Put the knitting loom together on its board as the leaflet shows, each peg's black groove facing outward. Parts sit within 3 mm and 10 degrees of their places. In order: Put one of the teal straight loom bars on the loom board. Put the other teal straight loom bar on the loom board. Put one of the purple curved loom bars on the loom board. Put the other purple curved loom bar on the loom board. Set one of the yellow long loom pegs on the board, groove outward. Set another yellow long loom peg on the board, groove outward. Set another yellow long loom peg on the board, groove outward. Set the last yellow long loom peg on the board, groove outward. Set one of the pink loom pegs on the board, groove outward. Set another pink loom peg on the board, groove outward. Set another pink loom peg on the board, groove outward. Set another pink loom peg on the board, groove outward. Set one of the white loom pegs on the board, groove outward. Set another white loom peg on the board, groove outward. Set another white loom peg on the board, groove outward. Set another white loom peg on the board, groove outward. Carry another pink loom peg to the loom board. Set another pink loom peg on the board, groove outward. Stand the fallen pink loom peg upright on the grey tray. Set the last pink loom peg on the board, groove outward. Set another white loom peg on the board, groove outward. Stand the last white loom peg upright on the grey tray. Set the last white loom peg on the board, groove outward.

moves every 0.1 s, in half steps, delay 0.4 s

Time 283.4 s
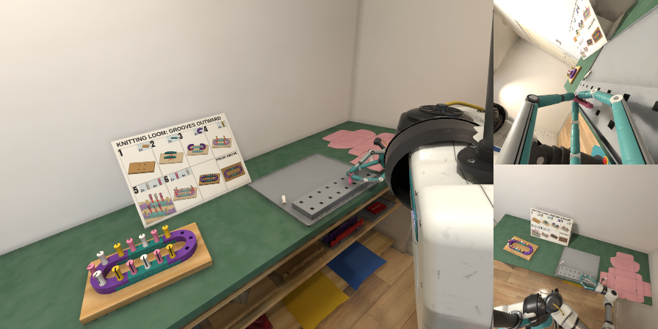C526 R575601415406507468506600506008t500492698i510505698m490505699e670557360

Re498510504
hold
hold
hold
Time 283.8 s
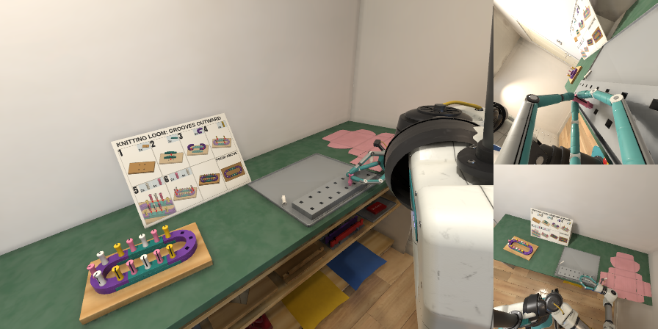C526 R575602415406506468505600506008t500491698i510504698m490504698e670555361

hold
Rt500502500i492498498m508498498
Rt500501500i497499499m503499499
Rt500499500i501500500m499500500
Ri501501500m499501500
Rt500498500i501501500m499502500
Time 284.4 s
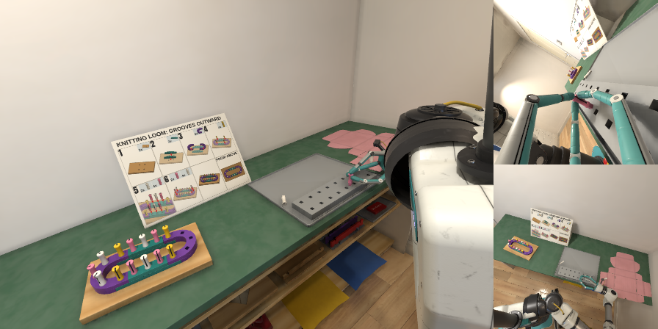C526 R575602415406506468505600505008t500491698i510505698m490504699e670556361

Rt500498500i502502500m498502500
Rt500493500i505503500m495504500
Rt500490500i507505500m493505500
Rt500491501i506504501
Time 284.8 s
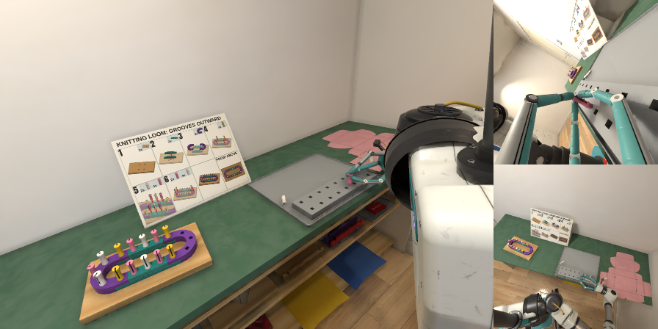C526 R575602415406507468505600505012t500489698i512505699m488505699e670556361

Rt500495501i504503501m496503501
R500494497t500498501
R500474497e501476510
R499454498500498497500t500499500i500501500e502446514
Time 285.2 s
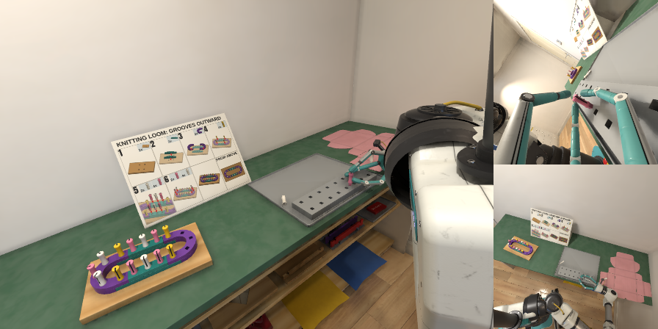C526 R575602415406507468505600505029t500479699i519510699m482510699e670556361

R496446501499496490500e497416531
R493454504497490481500e489400549
R489466509494484465500e477394566
R485472513490476451500
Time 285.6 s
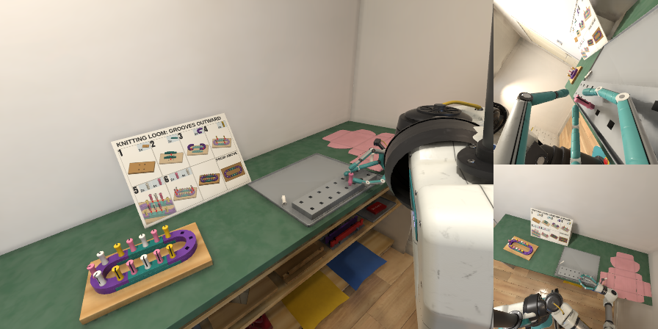C526 R575599415406507468505600505033t500477700i520511700m480511700e671551361

R482476515488472442500
R479478515485470439500
R479480515487470438500
R478480514488470437500
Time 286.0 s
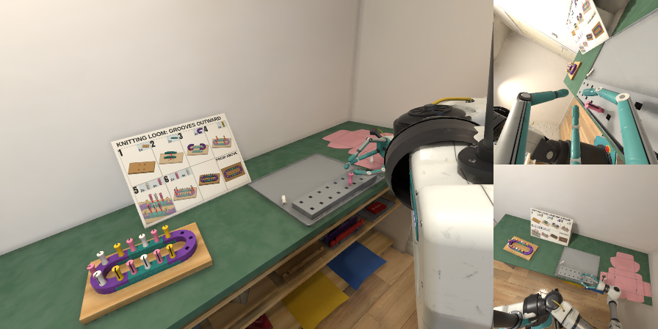C526 R574593416411523459523597504034t500477699i520512700m480511700e668533370

R478480511496474436500
R480480507504476434500t500502500i498499500m503499500
R485482497520482436500i496498499m505498499
R488484489532486439500t500507498i491495497m510495497
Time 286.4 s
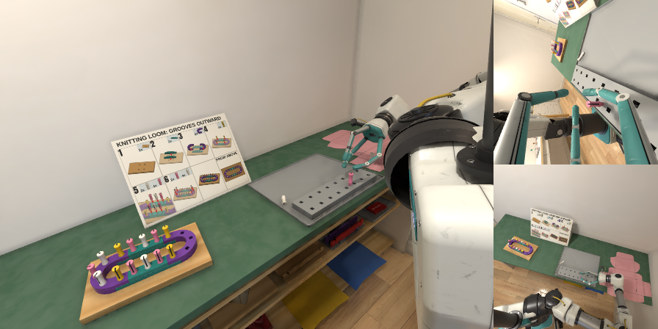C526 R572592418434548442557582504034t500477699i520512700m480511700e658518386

R495488481547492447500t500501500i499499500m501499500
R499490474556496455500t500504499i496498499m504497499
R502492472564498464500t500498502i504502502m496502502e512452430
R506494469567500467500t500499501m497502501e530486433
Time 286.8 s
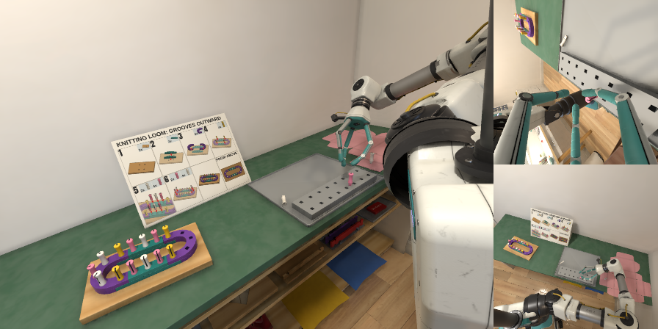C526 R571591418461569439580558515028t500479699i517510699m483510699e650509393

R505498472563500473500e539516447
R505502475556500476500e531524466
R501512483541500484500e521524488
R501520489525500489500e512522505
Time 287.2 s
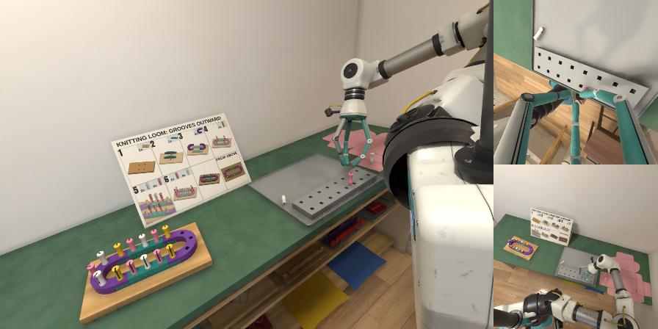C526 R573591416488595471592522533025t500480700i516509699m484509699e649496382

R500518494512500495500e506516510
Re502510509
hold
hold
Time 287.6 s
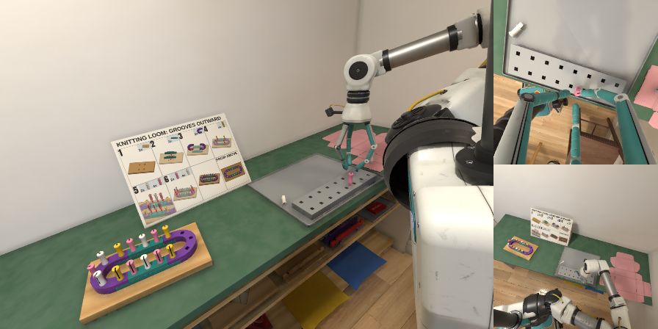C526 R574594415499600498593501536027t500480700i517510700m483510700e653499378

R502500496500484500500e514538514
R503500497500464500500e521556519
R503502497500440500500
R502504499500426500500
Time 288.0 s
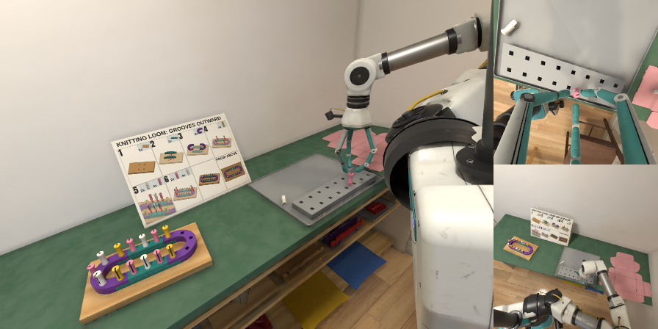C526 R574595415500600500593500536027t500480700i517510700m483510700e653500379

R500510497500434500500
R500516497500452500500
R502524496500474500500
R500530497502488499500t500503500i497498500m503498500
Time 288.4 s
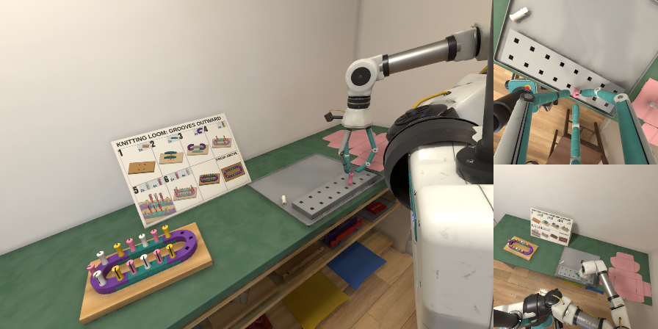C526 R574596415500600500579500561027t500480700i517510700m483510700e656508382

R500526497t500506500i493496500m505497500
R500514497i495497500
R500504497500500500500t500506500i495497500m505497500
R502500496t500501500i499499500m501499500
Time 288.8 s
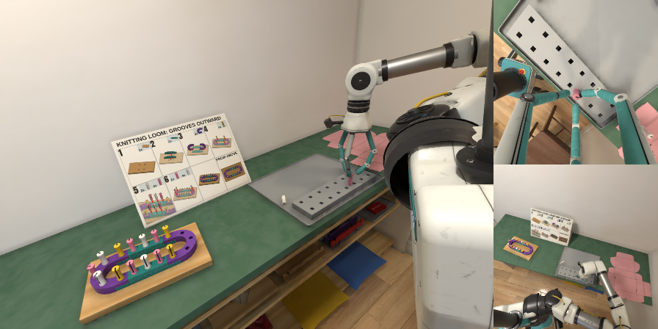C526 R575599415500600500564500577027t500480700i517510700m483510700e657511383

R500500497t500505498i493496497m507496497
R500500497t500503500i498499500m502499500
Rt500504499i496498499m505498499
Rt500507498i491495497m509495497
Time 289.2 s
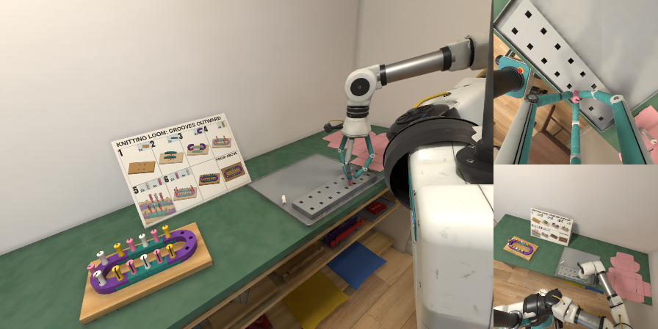C526 R575602415500600500563500577012t500488700i511506700m489506700e657511384

Rt500509497i487492495m512492495
hold
Rt500508497i488493495
Rm511494495
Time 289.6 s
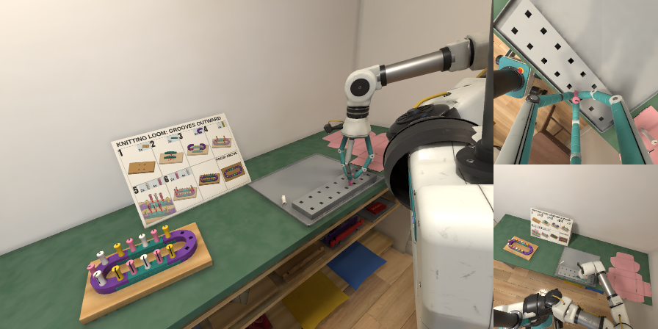C526 R575602415500600500563500578008t500490699i509506699m491506699e657511384

Re508528506
Re512550511
Re516564516
Re513566515
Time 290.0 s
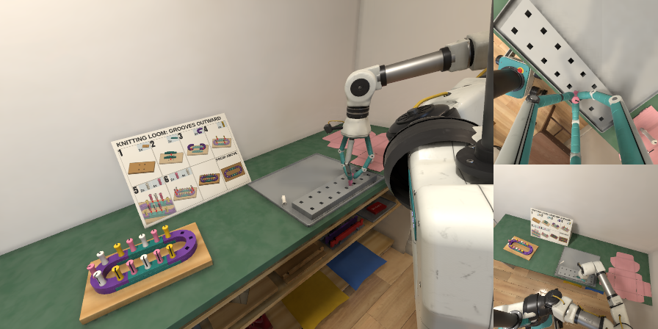C526 R575602415500600500563500577007t500490699i509505699m491505699e657511384

Re511564517
R500494497e507560515
R495474497e502540514
R484450490500502500500e490516522
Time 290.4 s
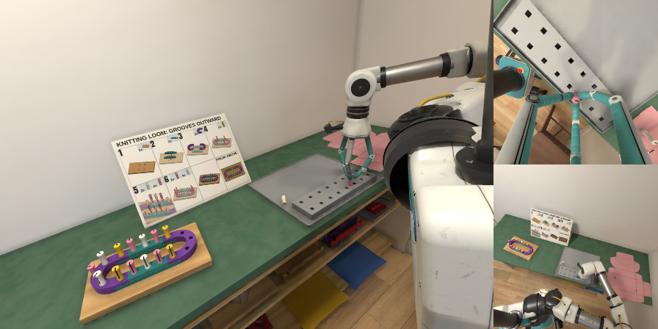C526 R575602415500600500563500577007t500490699i509505699m491505699e659521386

R449438477500508500500e465504558
R411440462502512499500
R378462448500516497500
R362480441499520498500
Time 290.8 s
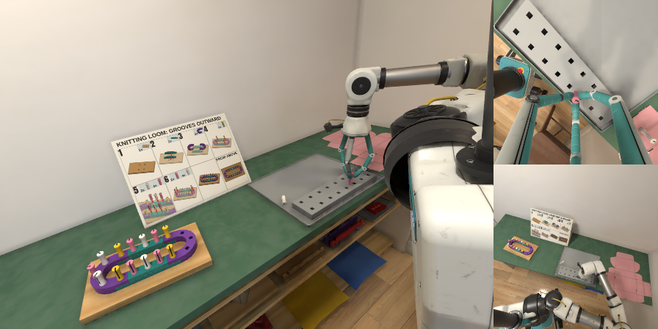C526 R574599414500600500563500577007t500490699i509505699m491505699e659528389

R363492440499520498500e332568664
R370496445500520500500e317590643
R370498445500518500500e296596621
R363498440500520500500e280586593
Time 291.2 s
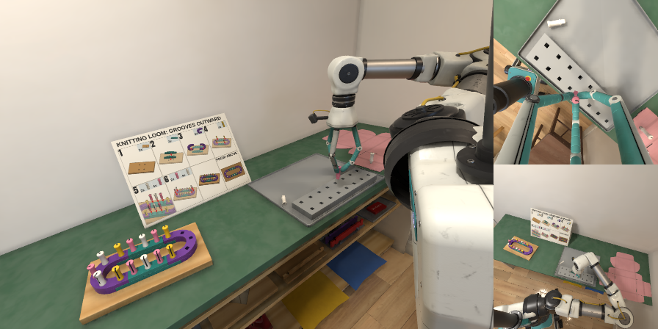C526 R556591407501600501570499572007t500490699i509505699m491505699e643530412

R356496438500520500500e277560564
R354496435500520500500e294522538
R354498435501520502500e316482514
R355496436503520500500e339452502
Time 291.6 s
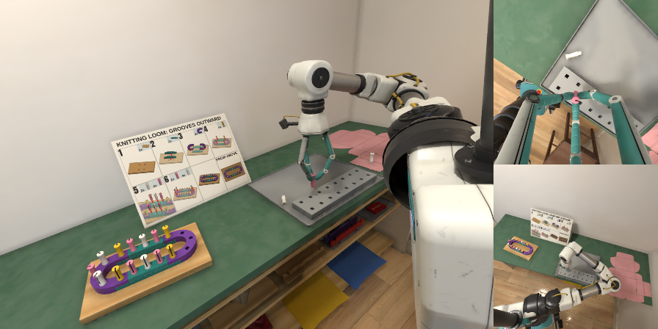C526 R533591398501600500578499563007t500490699i509505699m491505699e606547436

R355496436501520502500e353436487
R355498439501522502500e356448475
R356498441501522502500e362466467
R356498438501520502500e363468455
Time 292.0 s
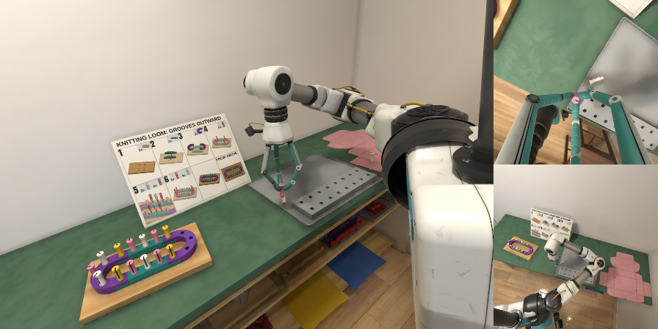C526 R507591388502600500585498553007t500490699i508505699m492505699e570547441

R356498438501520502500e373464448
R356498438501520502500i489492495m509492496e379468440
R359500441500520503500
R365504441500520503500
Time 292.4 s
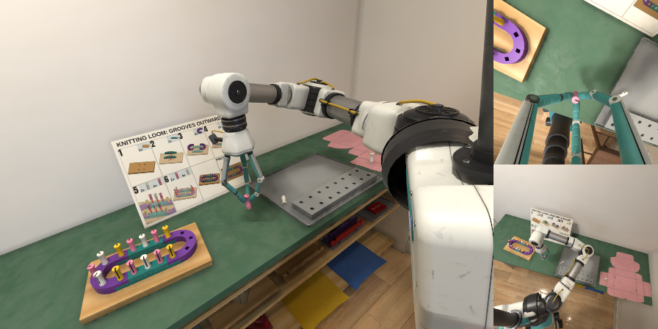C526 R481591378503600500591497541007t500490699i508505699m492506699e543538435

R390516454500516503500
R429532468
R467532486500504503500
R491520495
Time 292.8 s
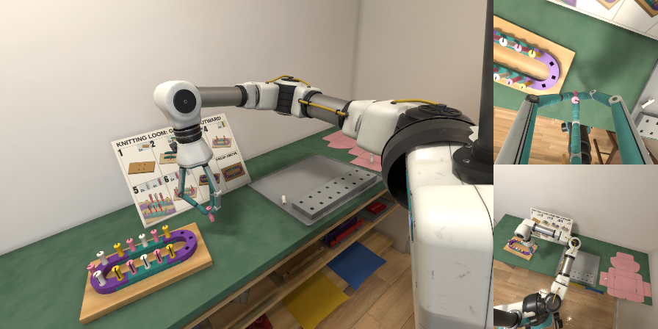C526 R457592368504600500595496530007t500489699i508505699m492505699e521533423

hold
R502500496
hold
hold
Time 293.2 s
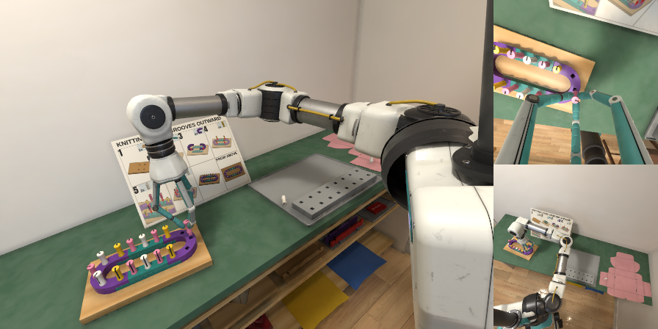C526 R447597364503600500597497526007t500489699i508505699m492505699e515535418

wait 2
R502502499i490492495m508492496
R503508500500498500500
R504512499500496500500
R503512497
R500510497
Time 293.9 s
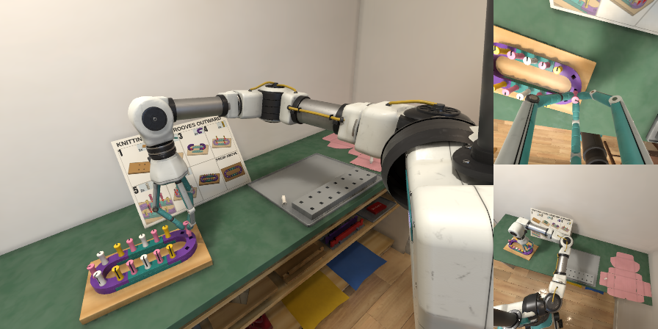C526 R447597364503600500597497526007t500489699i508505699m492505699e515536418

R500510497
R502512499t500510497i492492496
R502496499
R502496499
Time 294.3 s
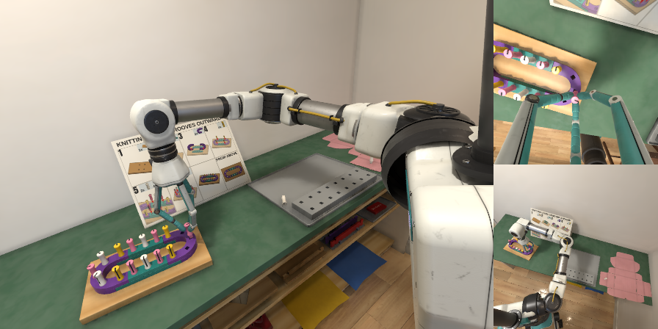C526 R447599364503600500596497528007t500489699i508505698m492504699e515537419

hold
hold
hold
hold
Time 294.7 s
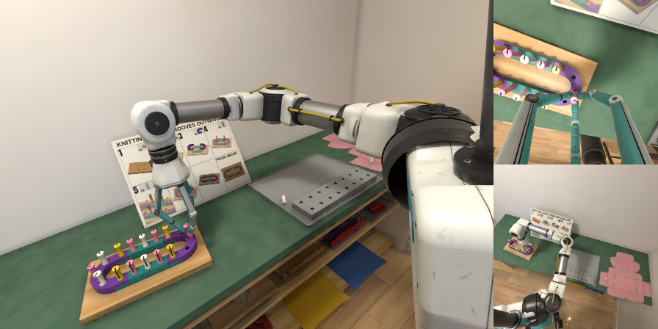C526 R447599364503600500596498528007t500488699i508504698m492504698e515537419

R502492499
R502486499
R502486499
R500490497
Rt500511496i492493497m507493497
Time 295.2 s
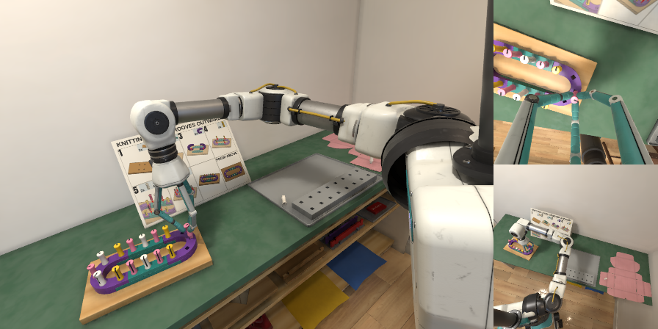C526 R447599364503600500596497528007t500488699i508504698m492504698e515537419

hold
hold
R503498497498500501500
R503500500492500506500
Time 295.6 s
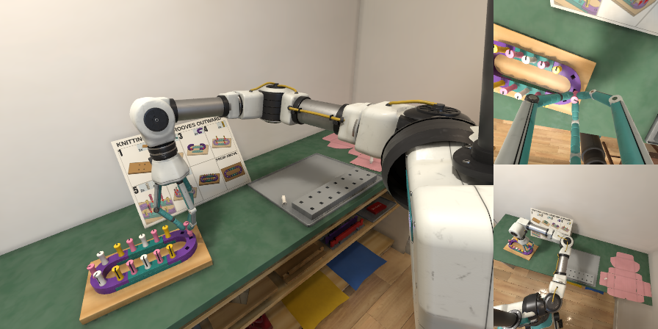C526 R447597365503600500596498528007t500488699i508504698m492504698e515536419

R504502502488498510500
R504506502488498510500
R503508500
R502512496
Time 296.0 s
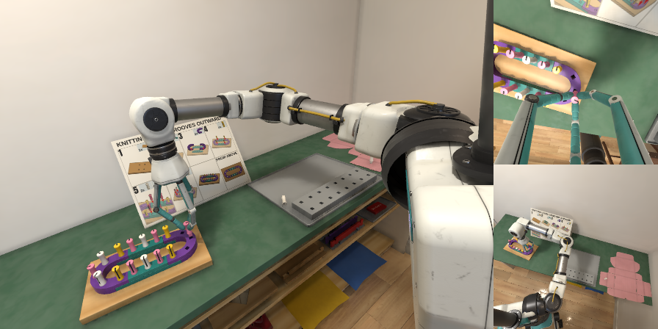C526 R447597364502600500596498528007t500488699i508504699m491504698e516537419

R500512497
R500514497i493492496
R502498499
hold
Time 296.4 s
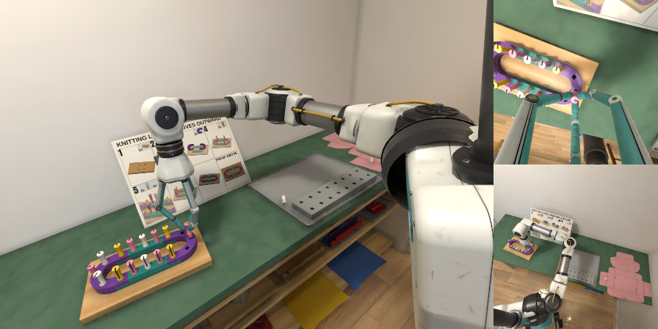C526 R448599365497600493596505528007t500488699i508504699m491504698e520539422

R500496497
hold
hold
hold
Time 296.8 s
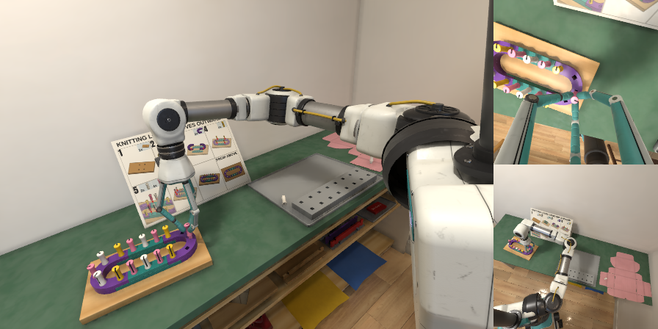C526 R448599365497600493596505528007t500488699i508504698m492504698e520540422

R502490499
R502484499
hold
hold
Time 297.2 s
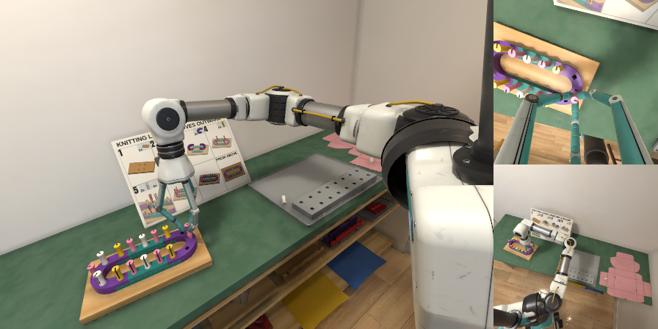C526 R447599365497600493596505528007t500488699i508504698m491504698e520539422

hold
hold
R502500496
R499504496500500497500
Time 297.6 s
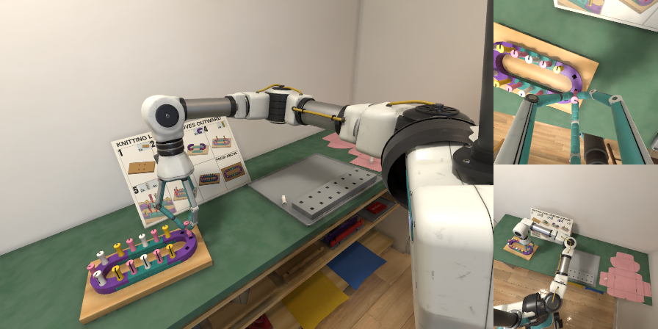C526 R448597365497600493596505528007t500488699i508504698m491504698e520539422

R499508496502500496500
R500510497
R502512496
R502510496t500511496i494492497
R500510497
R500510497
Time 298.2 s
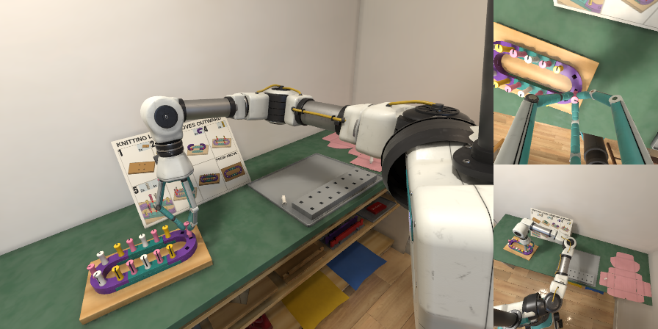C526 R447598365498600494596503528007t500488699i508504698m491504698e519539422

R500508497
R500506497
hold
hold
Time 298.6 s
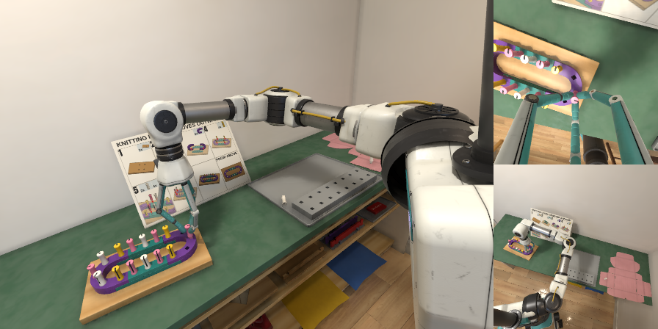C526 R447601365499600494596503528007t500488699i508504698m491504698e519540422

hold
Rt500507497i496495498m504496498
Rt500502500i499499500m501499500
Rt500499500i501500500m499500500
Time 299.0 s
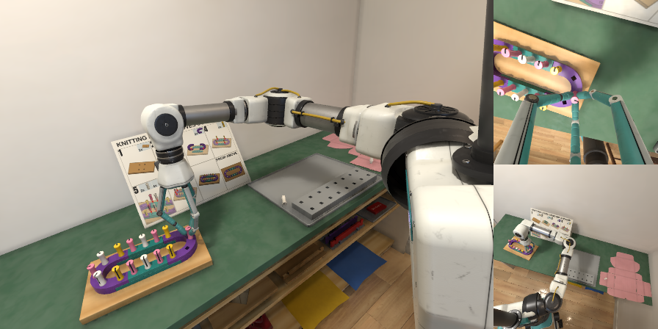C526 R447602365499600494596503528007t500489699i508504698m491504698e519541422

Rt500499500i501501500m499500500
Rt500498500i502501500m498501500
Rt500498500i502501500m498501500
Rt500497500i503501500m497501500
Ri503502500m497502500
Ri503502500m497502500
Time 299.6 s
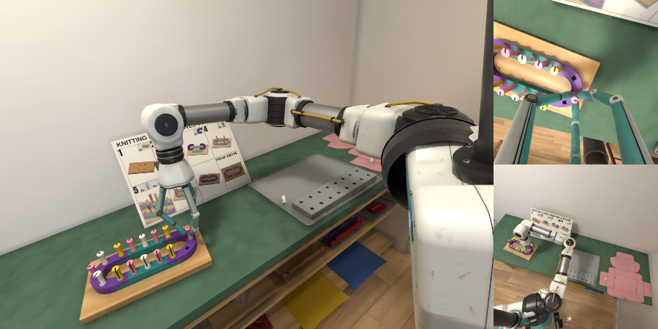C526 R447602365499600494596503528011t500487699i510505699m490505699e519541422

hold
R502490499i501501501m499501501
R502468499i501501501
R508446501t500499500
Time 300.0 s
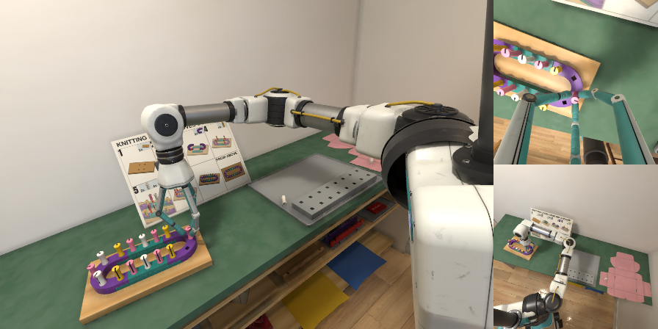C526 R447602364499600494596503528017t500484699i513506699m487506699e519541422

R529440512502498499500m500501500
R557452528502496499500t500497501i502502500m498502500
R592472551502492499500
R618486566500490500500t500498500
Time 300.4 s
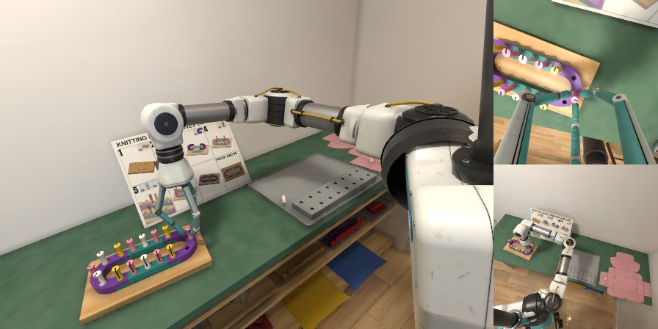C526 R447599365499600494596503528021t500483699i515508700m485508700e519539422

R633494574500488500500
R637498576502488499500
R637498576502488499500e648508548
R638498574502488499500
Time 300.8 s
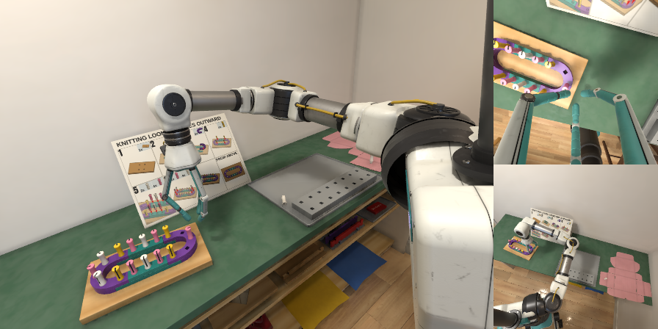C526 R458592371499600495595503531026t500480700i517510700m483510700e531537429

R638498575502488499500
R638498574502488499500
R637498576503488497500
R637496576503488497500
